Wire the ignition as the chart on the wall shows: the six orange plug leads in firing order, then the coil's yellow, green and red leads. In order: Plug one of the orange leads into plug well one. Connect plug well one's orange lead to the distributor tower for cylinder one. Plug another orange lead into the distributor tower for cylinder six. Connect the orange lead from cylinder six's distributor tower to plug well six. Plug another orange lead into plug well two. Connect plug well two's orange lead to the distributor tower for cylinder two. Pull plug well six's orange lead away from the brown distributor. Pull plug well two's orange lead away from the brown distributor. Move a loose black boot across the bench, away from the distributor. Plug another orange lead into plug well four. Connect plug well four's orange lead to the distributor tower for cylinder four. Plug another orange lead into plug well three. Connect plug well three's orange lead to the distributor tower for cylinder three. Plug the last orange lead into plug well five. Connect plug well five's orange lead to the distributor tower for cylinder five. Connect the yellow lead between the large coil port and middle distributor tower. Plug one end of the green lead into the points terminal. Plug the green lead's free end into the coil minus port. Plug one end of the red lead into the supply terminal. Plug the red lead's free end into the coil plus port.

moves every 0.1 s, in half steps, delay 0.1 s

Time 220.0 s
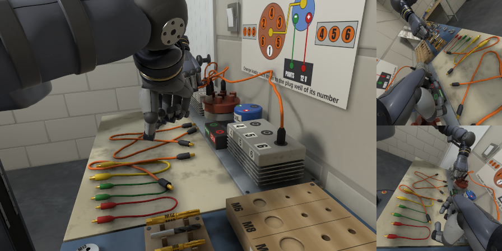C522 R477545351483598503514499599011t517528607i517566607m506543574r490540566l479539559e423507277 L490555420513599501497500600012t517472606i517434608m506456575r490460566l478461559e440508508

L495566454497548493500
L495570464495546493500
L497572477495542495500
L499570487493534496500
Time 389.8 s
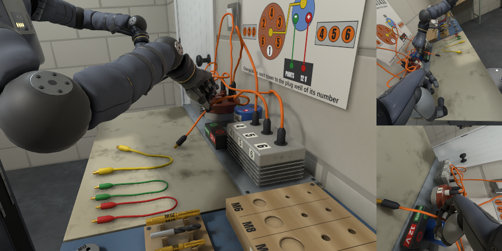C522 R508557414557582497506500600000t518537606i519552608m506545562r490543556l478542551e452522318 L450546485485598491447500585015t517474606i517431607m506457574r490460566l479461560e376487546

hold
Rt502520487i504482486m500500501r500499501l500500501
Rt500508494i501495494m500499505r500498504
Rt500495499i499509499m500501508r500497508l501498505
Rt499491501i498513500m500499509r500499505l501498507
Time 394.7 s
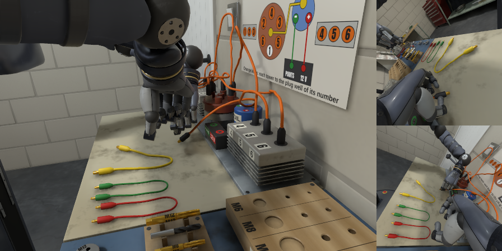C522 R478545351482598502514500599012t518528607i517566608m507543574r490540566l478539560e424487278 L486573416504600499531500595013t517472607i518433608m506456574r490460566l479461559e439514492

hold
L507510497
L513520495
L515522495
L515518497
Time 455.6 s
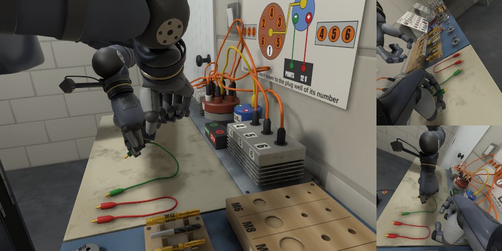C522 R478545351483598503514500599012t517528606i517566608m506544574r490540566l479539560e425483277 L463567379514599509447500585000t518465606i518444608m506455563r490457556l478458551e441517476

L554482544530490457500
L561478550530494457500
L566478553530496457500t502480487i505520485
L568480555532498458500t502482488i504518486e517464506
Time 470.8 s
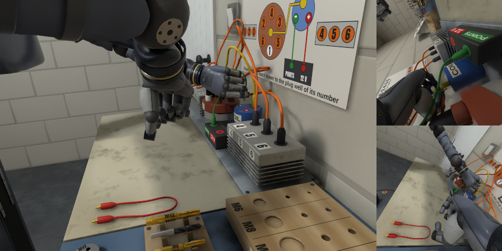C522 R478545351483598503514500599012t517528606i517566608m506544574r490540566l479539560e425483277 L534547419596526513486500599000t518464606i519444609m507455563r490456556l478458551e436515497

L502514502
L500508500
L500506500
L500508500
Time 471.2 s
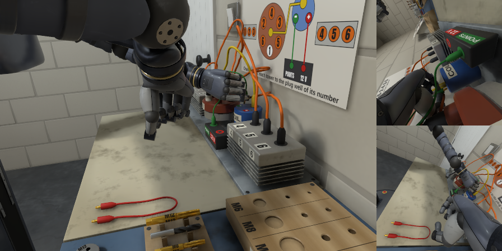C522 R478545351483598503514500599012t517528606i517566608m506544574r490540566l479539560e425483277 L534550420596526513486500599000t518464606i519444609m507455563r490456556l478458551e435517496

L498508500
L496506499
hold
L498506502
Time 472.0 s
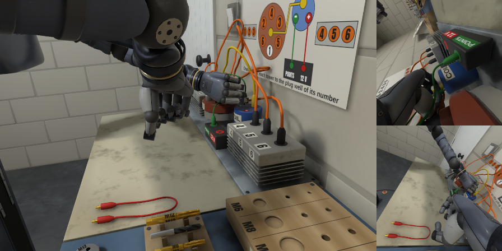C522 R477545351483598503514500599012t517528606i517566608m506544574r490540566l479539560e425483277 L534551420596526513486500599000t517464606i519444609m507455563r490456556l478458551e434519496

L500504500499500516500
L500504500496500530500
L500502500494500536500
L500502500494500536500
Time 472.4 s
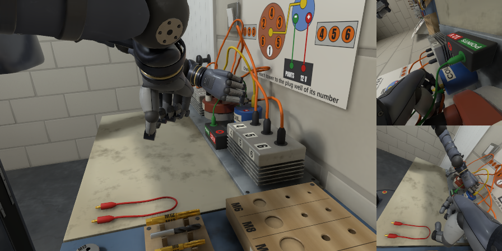C522 R478545351483598503514500599012t517528606i517566608m506544574r490540566l479539560e425483277 L534552420590542512486500599000t517464606i518444609m507455563r490456556l478458551e440506497

L500504502497500524500t505476484i506524481
L499508504
L499510504
L500512502
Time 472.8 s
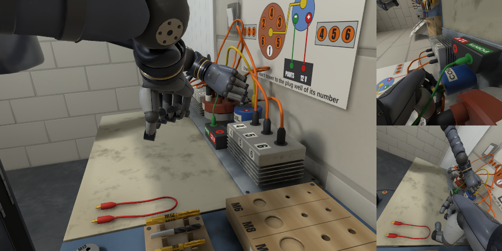C522 R477545350483598503514500599012t517528606i517566608m506544574r490540566l479539560e425483277 L534552420585551512486500599000t516464606i518444609m507455563r490456556l478458551e443499496

hold
L498514500
L498516502
L495518503
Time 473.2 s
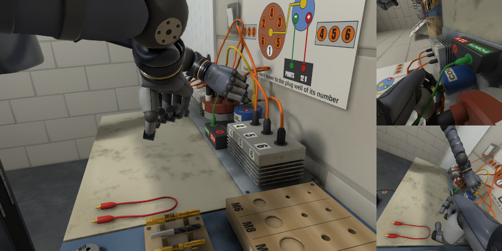C522 R477545351483598503514500599012t517528606i517566608m506544574r490540566l479539560e425483277 L534553420585551512486500599000t515464606i518444609m507455563r490456556l478458551e443499496

L497518505
L499520506
L501520506
L503520505
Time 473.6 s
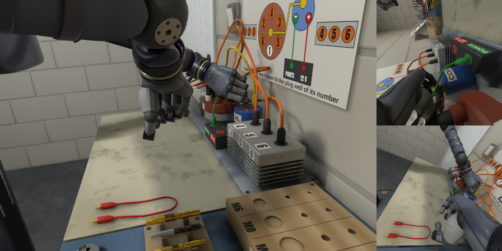C522 R477545350483598503514500599012t517528606i517566608m506544574r490540566l479539560e425483277 L534553420585551511487501599000t515463606i518444609m507455563r490456556l478458551e443500496

L501520504
hold
hold
L495514505
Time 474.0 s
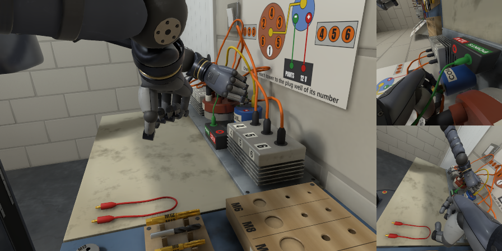C522 R477545350483598503514500599012t517528606i517566608m506544574r490540566l479539560e425483277 L534553420585551511487501599000t515463606i518444609m507455563r490456556l478458551e443500496

L491510504
L491510502
hold
L491512504
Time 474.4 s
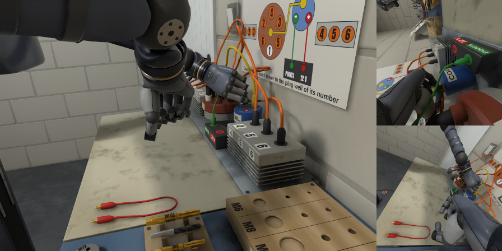C522 R478545350483598503514500599012t517528606i517566608m506544574r490540566l479539560e425483277 L533553420585551512486500599000t515463607i518444610m507455563r490456556l478458551e443499497

L492512507
L497514505
L497516503
L495516503
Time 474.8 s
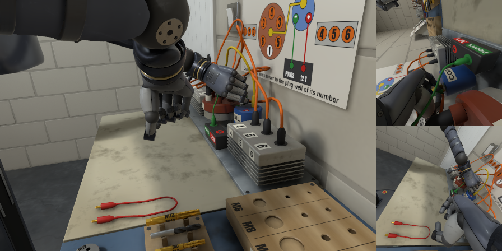C522 R477545350483598503514500599012t517528606i517566608m506544574r490540566l479539560e425483277 L533553420585551512486500599000t515463607i518443610m507455563r490456556l478458551e443500496

L496518501
L493520503
L491520504
L493520505
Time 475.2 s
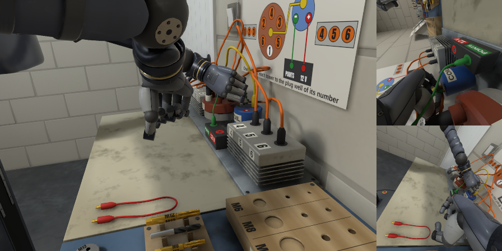C522 R477545350483598503514500599012t517528606i517566608m506544574r490540566l479539560e425483277 L533553420585551512486500599000t515463607i518443610m507455563r490456556l478458551e443500496

L497516505
hold
hold
hold
L497512503
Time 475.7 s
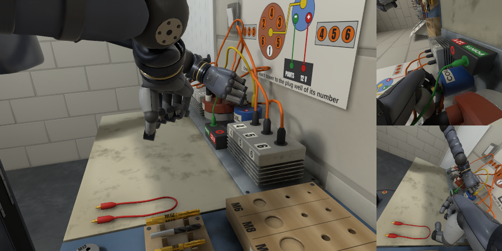C522 R477545350483598503514500599012t517528606i517566608m506544574r490540566l479539560e425483277 L533554420585551511486500599000t515463607i518443610m507455563r490456556l478458551e443501496

L495514503
L495516505
L493518505
L495518505
hold
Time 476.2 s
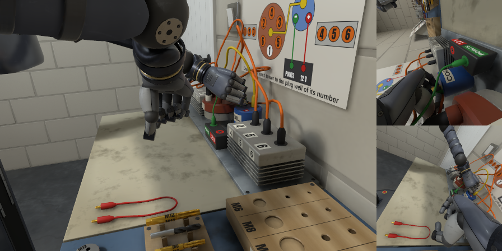C522 R477545350483598503514500599012t517528606i517566608m506544574r490540566l479539560e425483277 L533554420585551511486501599000t515463607i518443610m507455563r490456556l478458551e442501496

hold
L499512504t506479486i506523482m500500501r500501500l500500501
L500506502t504490493i503512490m500501505r500502503l501502504
L500504502t503503498i500497496m500501509r500502507l501503507
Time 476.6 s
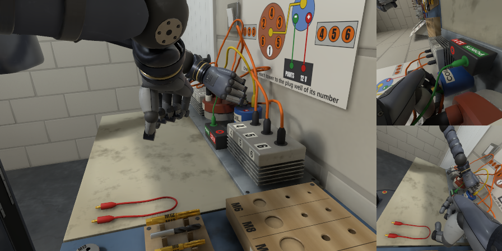C522 R477545350483598503514500599012t517528606i517566608m506544574r490540566l479539560e425483277 L533554420585551511486500599000t515463607i518443610m507455563r490457557l478458551e443501496

L498502502t502508501i499492498m500500507r500502508l500501505
L486490499t502509502i499491499m500500505l500501502
L472472498t502508502m500501503r500501503l500500502
L460456496t502506500i500498500m500500502e496470528
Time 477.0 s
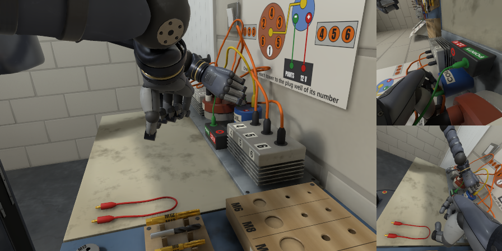C522 R478545351483598503514500599012t517528606i517566608m506544574r490540566l479539560e425483277 L531553419585552512486500599010t517471607i517435607m507456572r490460565l479461557e443500497

L452446494t501501499i500501500r500500501e498460528
L446438493t500498500l500500501
L444436492
L464458494t499498500
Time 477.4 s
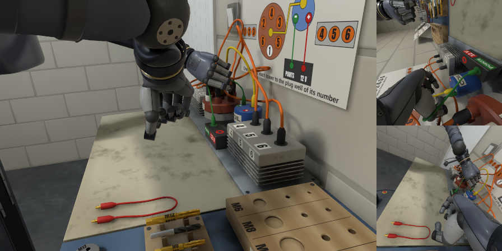C522 R478545350482598503514500599012t517528606i517566608m506544574r490540566l479539560e425483277 L518540418585552511486500599010t520470607i517435607m507456574r490460566l478461559e441491505

L487480501
L493484503t496503500
Lt495504500
Lt494505500
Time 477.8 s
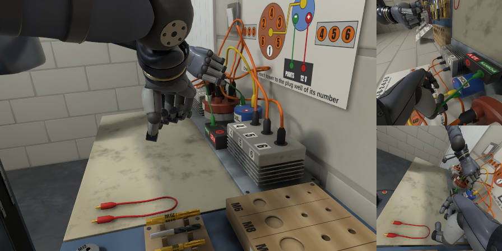C522 R478545350482598503514500599012t517528606i517566608m506544574r490540566l479539560e425483277 L518539417585551511486501599007t521467606i518435607m507456574r490460566l478461559e441492506

Lt494506500
Lt494506500
Lt494507500
hold
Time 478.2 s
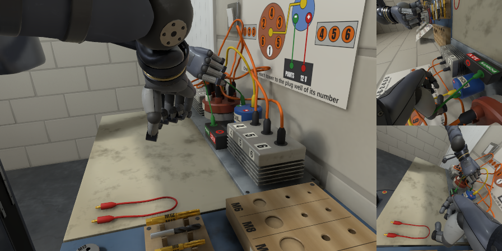C522 R478545350482598503514500599012t517528606i517566608m506544574r490540566l479539560e425483277 L518539417585551511486501599009t518470606i518435607m507456574r490460566l478461559e441492506

hold
L495506497t495505500
L496526491
L494538489
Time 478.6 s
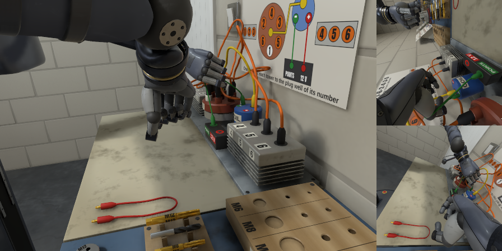C522 R478545351483598503514500599012t517528606i517566608m506544574r490540566l479539560e425483277 L518542416585551511486501599013t514474606i518435607m507456574r490460566l478461559e441494504

L499542487
L502530492t501500500
L503512497t503497500
Lt504496500
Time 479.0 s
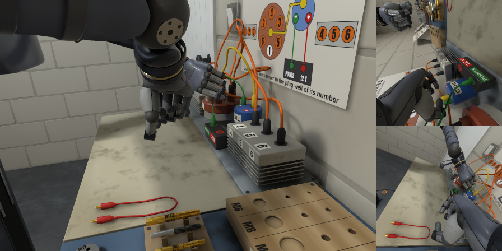C522 R478545351483598503514500599012t517528606i517566608m506544574r490540566l479539560e425483277 L518548415585551512486500599014t514474606i518435607m507456574r490460566l478461559e441499502

hold
hold
hold
L490500479
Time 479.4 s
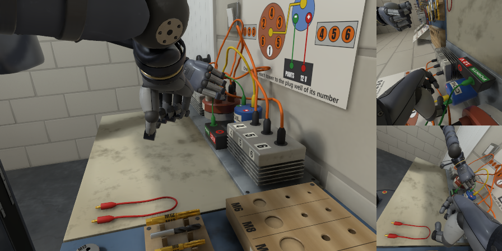C522 R477545351483598503514500599012t517528606i517566608m506544574r490540566l479539560e425483277 L517548415585552512486500599011t517471606i518435607m507456574r490460566l478461559e441499502

L478500460
L464498456
L453496459e506508483
L441494469
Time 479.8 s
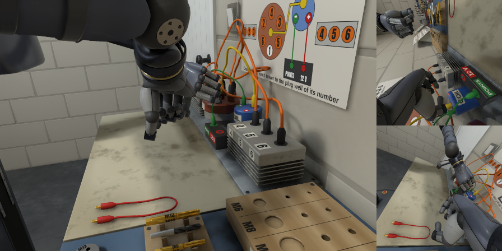C522 R478545350483598503514500599012t517528606i517566608m506544574r490540566l479539560e425483277 L512548407585552512486500599011t517471606i518435607m507456574r490460566l478461559e442501498

L435492480
L426490492
L425490498
L453494500
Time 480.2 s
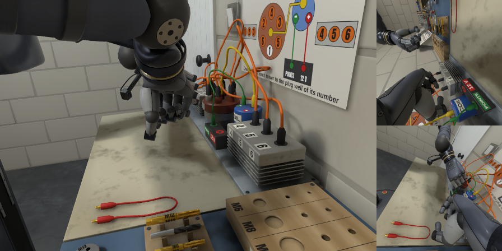C522 R478545351483598503514500599012t517528606i517566608m506544574r490540566l479539560e425483277 L495546403585552511486500599011t517471606i518435607m507456574r490460566l478461559e440504499

L485498501
L500500500
hold
R496504499500498502500t501504500i501496500 L497500505499500504500e501490504
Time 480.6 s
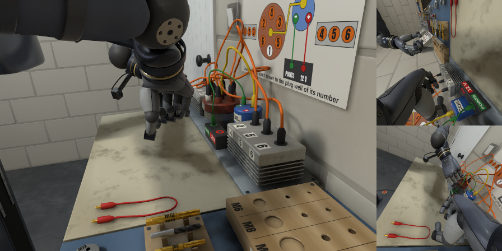C522 R478545351483598503514500599012t517528606i517566608m506544574r490540566l479539560e425483277 L493545404585552512486500599011t517471606i518435607m507456574r490460566l478461559e440504500

R470528496500490508500t501502499i501497499 L478498538497494516500e493474533
R442554492501480513500t501510497i501491496m500500497r500500498l500500498 L460496573495490532500e476464564
R432566492501476515500t500501500i500499500m500499500r499500500l501500500 L454494592494486540500e465456578
R436566494499476514500t500506498i501493498m500500499r500500498l500500499 L453492594492486539500e456452581
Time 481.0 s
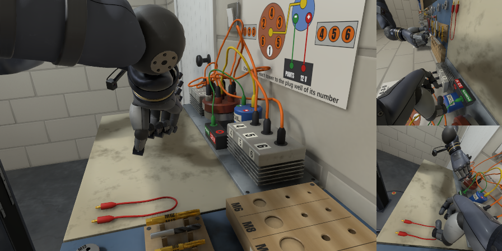C522 R468555349475597501501500600002t518535604i518560606m506543573r490540565l479539559e424485277 L486545417573567515480500598011t517471606i518435607m507456574r490460566l478461559e435498511

R446568495499480514500t500498502i500502502m500500502r500500501l500500501 L453496594490486539500e448450579
R460570496499484512500t500502499i500496499m500501500r500500499l500500499 L456496593489486541500
R474572498498488508500t500497502i499503502m500500501r500500501l500500501 L458496593489486541500
R484566501499492504500 L457496595489486541500
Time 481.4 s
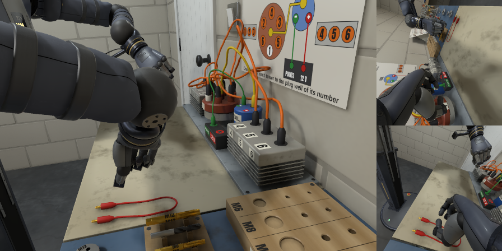C522 R458570348466594496489500599001t518535605i518559606m506544573r490540565l479539559e427491280 L475545437549586515470500595011t517471606i518435607m507456574r490460566l478461559e423487528

R494540501500496502500m500500501 L455498597487486540500
R498512500 L455498597486486538500
L455498597484484537500
L455500597484484537500
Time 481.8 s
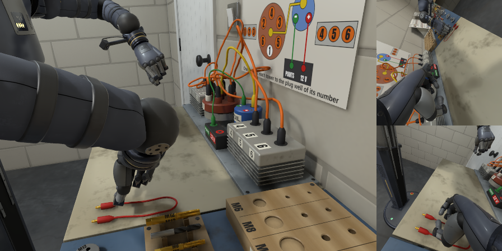C522 R457575348466594495487500599005t518533606i518561608m506543574r490540566l478539560e428494281 L464545457521597509460500592011t517471606i518435607m507456574r490460566l478461559e404478540

L456500599484486537500
L458500600482486537500
L456500599480486537500e416496519
R500500500 L458502593480488535500e434496511
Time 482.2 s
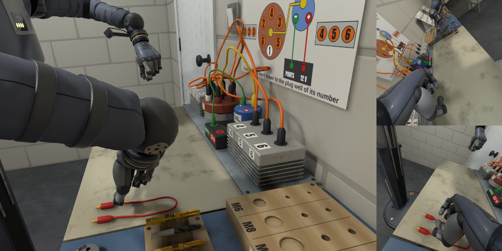C522 R457575348466594495487500599005t518533606i518561608m506543574r490540566l478539560e428494281 L453546478494600496450500587011t517471606i518435607m507456574r490460566l478461559e384477546

L475500558487492522500
L492500521
hold
hold
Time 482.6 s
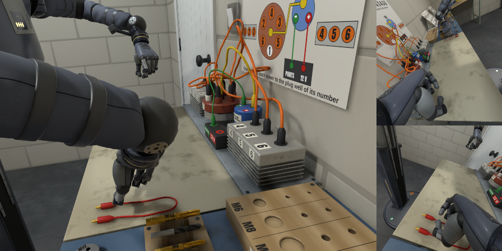C522 R457575348466594495487500599005t518533606i518561608m506543574r490540566l478539560e428494281 L449546485485598490447501585011t517471606i518435607m507456574r490460566l478461559e379476546

hold
hold
hold
hold
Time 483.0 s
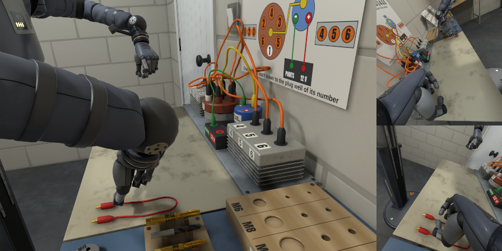C522 R457575348466594495487500599005t518533606i518561608m506543574r490540566l478539560e428494281 L449546485485598490447500585011t517471606i518435607m507456574r490460566l478461559e379476546

hold
R502520502
R503540507
R501540504
R502528502
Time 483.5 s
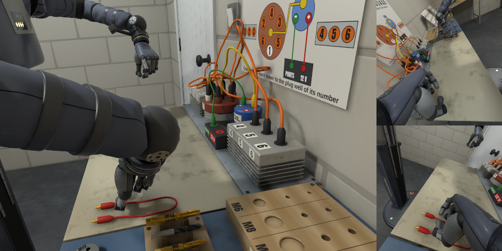C522 R457580349466594495487500599005t518533606i518561608m506543574r490540566l478539560e430497283 L449546485485598490447500585011t517471606i518435607m507456574r490460566l478461559e379476546

R500514500
hold
hold
Rt499499501i500501501
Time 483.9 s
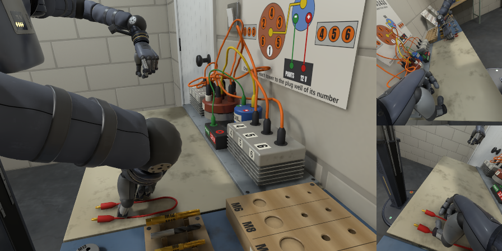C522 R457582349466594495487500599004t518533606i518561607m506543574r490540566l478539560e430498283 L449546485485598490447500585011t517471606i518435607m507456574r490460566l478461559e379476546

Rt499504501i500497501
Ri500496501
Rt499504500i500495500
Ri501495500
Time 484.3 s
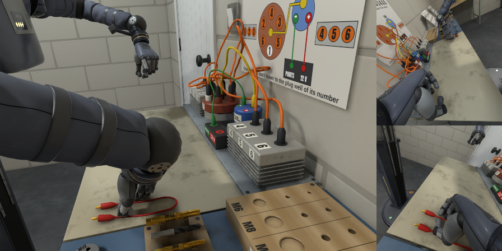C522 R457582349466594495487500599000t518536606i518557608m506543574r490540566l478539560e430498283 L449546485485598490447500585011t517471606i518435607m507456574r490460566l478461559e379476546

Ri501495500
Rt499501500i500496500
Rt499502501i500496500
Ri500496500
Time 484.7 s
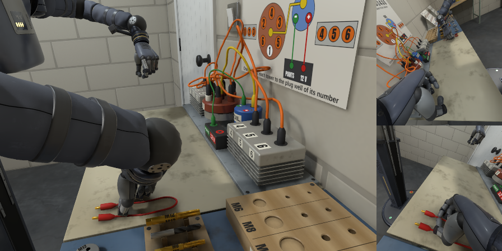C522 R457582349466594495487500599000t518537606i519553608m506543574r490540566l478539560e430498283 L449546485485598490447500585011t517471606i518435607m507456574r490460566l478461559e379476546

R498500500t500504500i501496499
R500496500i501495499
R504498509t500504498i501496498
R506502520t501513492i502487491m500500497r500500498l501500498
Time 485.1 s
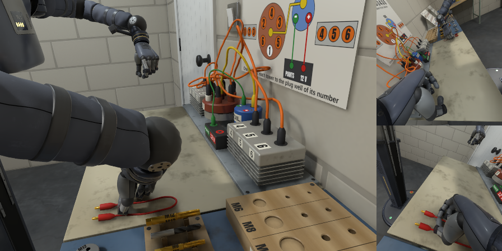C522 R458582349466594495487500599000t518538607i519552609m506543574r490540566l478539560e430498283 L450546485485598490447500585011t517471606i518435607m507456574r490460566l478461559e379476546

R504502517t502518488i503483487r500500497
Rt501514492i502487491m500500497r500500497l501500497
Rt501512493i502489492m500500497r500500497
R500500500t501510495i502491494m500500497r500500497l501500497
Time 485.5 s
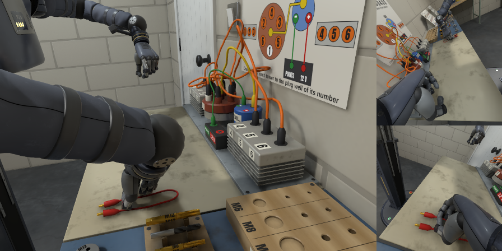C522 R458582352466594495487500599000t518541605i520549607m506544571r490540563l479539557e431499284 L450546485485598490447500585011t517471606i518435607m507456574r490460566l478461559e379476546

Rl500500498
Rt501506496i501496496r500500499l500500499
Rt500497499i499506499m500500502r500500502l500500502
Rt500490501i498514501m500500505r500500504
